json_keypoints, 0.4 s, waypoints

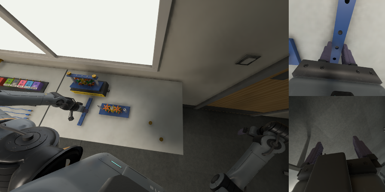R 501 -584 182, -2 -33 -94, -11 -94 33, 94. L 131 571 21, 0 0 -100, -27 96 0, 32. Base. Head 28 69. Camera 210 26 849, 32 17 -93, 46 -89 0
{"right": {"points": [503.4, -544.7, 295.1, 507.5, -530.4, 163.0, 495.4, -637.5, 200.3]}, "left": {"points": [131.3, 570.9, 140.6, 124.1, 596.1, 20.7, 138.1, 546.1, 20.6]}, "base": [0.0, 0.0, 0.000], "head": [0.482, 1.200]}

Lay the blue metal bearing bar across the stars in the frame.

{"right": {"points": [503.4, -544.3, 294.9, 507.5, -529.9, 162.9, 495.4, -637.0, 200.1]}, "left": {"points": [145.8, 545.7, 227.8, 146.6, 569.4, 107.8, 145.6, 521.3, 107.9]}}
